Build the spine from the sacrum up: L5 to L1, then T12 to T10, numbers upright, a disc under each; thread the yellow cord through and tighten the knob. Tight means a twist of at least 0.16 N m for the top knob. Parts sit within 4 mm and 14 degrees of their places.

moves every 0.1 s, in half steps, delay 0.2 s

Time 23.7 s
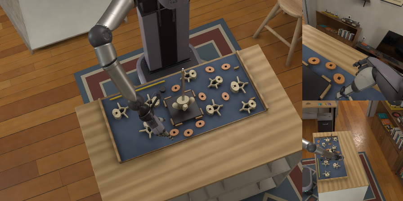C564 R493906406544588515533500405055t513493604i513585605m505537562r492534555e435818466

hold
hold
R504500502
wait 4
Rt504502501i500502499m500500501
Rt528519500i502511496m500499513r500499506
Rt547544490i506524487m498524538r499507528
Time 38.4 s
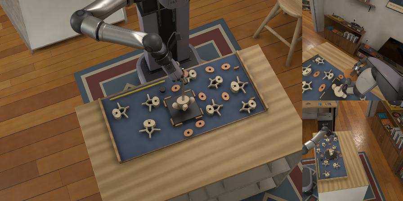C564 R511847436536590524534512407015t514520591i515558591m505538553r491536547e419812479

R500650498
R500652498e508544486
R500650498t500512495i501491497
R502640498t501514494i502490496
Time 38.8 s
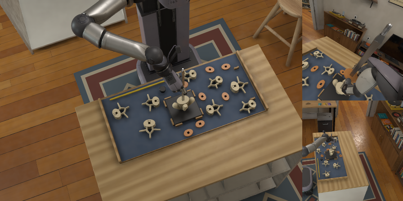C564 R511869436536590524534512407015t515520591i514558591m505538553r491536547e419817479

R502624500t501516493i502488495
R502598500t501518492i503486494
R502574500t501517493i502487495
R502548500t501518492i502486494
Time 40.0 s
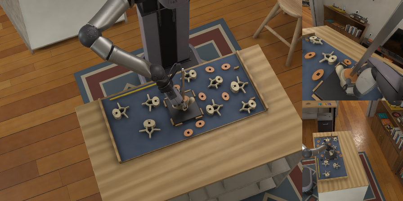C564 R511898436536590524534512407015t514520591i514557591m505538553r491536547e424827474

Rt500498500i500501500
Rt499497500i499503500
Rt499496500i499505500
Rt499494500i499507500m500499502r500499502
Rt499495499i499507500m500500505r500499504
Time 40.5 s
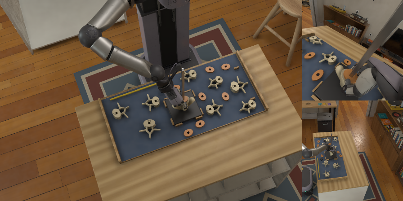C564 R511898436536590524534512407018t515518592i514558591m505538553r491536547e424827474

Rt499498499i499507500m500500505r500499504
Rm500500505r500499505
Rt500501500m500500504r500499504
R498498500t500501500m500499504r500499504
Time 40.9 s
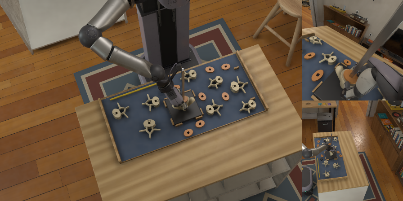C564 R511898436536590524534512407026t514512591i513565591m505537557r491535550e424827474

R492490496500502500500i500502501
R472486487498506498500i500501501
R447490476496510496500i500498501
R417506469494518496500i500497500
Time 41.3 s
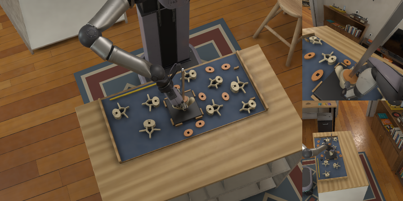C564 R511898435536590524534512407027t513513591i513568591m505536562r491534555e423827474

R395528465492524494500
R375540464490530494500
R359538465488532494500
R357528463488530496500
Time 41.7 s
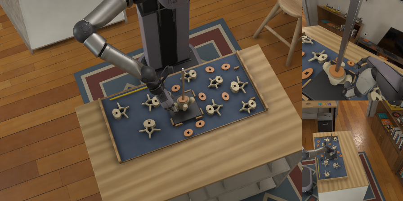C564 R500898431540590519526508404025t513513591i513566592m505536562r491533555e417827480

R369524458490526496500
R399526457492520498500
R433534458
R463536469
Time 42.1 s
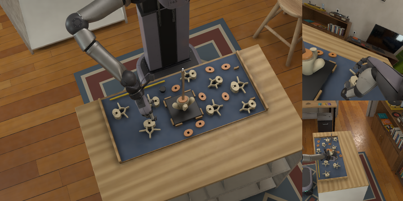C564 R478903424545589507511502401025t513513591i513565591m505536562r491533555e409828490

R487532482
R498522492
hold
hold
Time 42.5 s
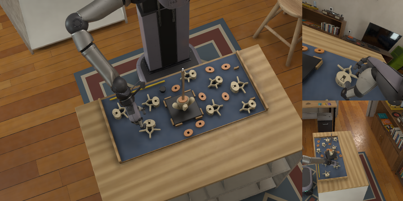C564 R469908418546589503505500400025t513513591i513565591m505536562r491534555e409829490

hold
hold
hold
hold
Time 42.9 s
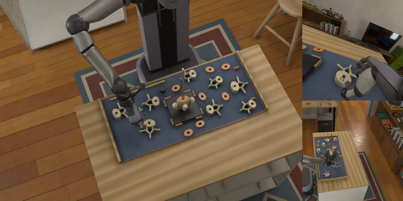C564 R469909418545589502505500400025t513513591i513565591m505536562r491534555e410830489

R504502502
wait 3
R510516502
R518530503
R522542503
R524542503
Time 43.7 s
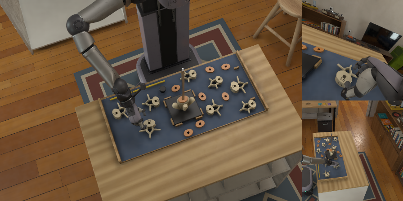C564 R470910418545589502505500400025t513513591i513565591m505536562r491534555e410830489

R520538503
R516530503
R510520502
R506512500
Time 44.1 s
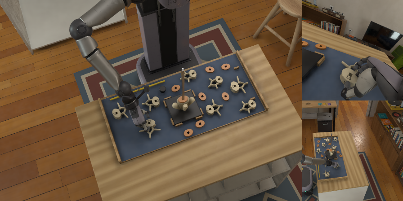C564 R473916418545589503505500400025t513513591i513565591m505536562r491534555e413833486

hold
hold
hold
Rm500501501
R502504502t501507500i501495500
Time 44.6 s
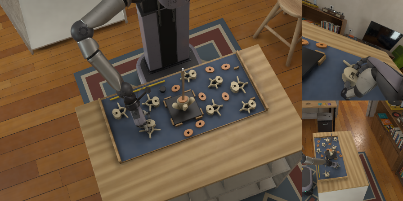C564 R474917418545589502505500400025t513513591i513565591m505536562r491534555e414835485

Rt501509500
Rt500503500i500495500
Rt500497500i500499500
Rt500504498i501490497m500500499r500500499
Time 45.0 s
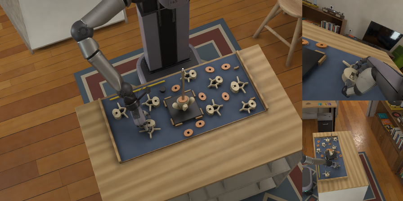C564 R474917418545589502505500400019t514518591i514563592m505537563r491534555e414835485

Rt501515494i503483492m500500497r500500497
Rt502522491i504478488
Rm500500497
Rt502524490i503477487m500500497r500500498
